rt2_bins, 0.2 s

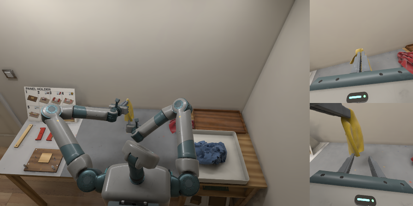R 626 109 162, 83 24 -50, 14 -96 -24, 57. L 712 167 286, 89 -19 -42, -18 -98 5, 3. Base. Camera -355 -85 1349, 71 2 -70, 5 -100 2

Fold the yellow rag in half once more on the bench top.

0 115 117 131 141 148 138 142 122 134 137 130 126 105 255 128 128 128
